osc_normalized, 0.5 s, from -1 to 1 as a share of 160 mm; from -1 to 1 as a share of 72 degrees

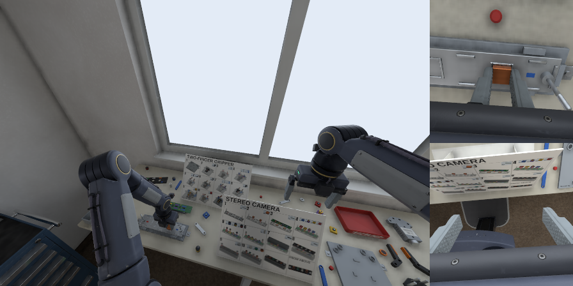R 400 -197 428, 0 0 -100, 0 -100 0, 110. L 384 349 37, 1 0 -100, 0 -100 0, 23. Base. Camera 59 22 829, 81 20 -55, 24 -97 0

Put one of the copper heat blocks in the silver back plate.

[0.000, 0.000, 0.000, 0.000, 0.000, 0.000, -1.00, 0.001, 0.001, -0.011, 0.000, 0.000, 0.000, 0.31, 0.000, 0.000, 0.000]
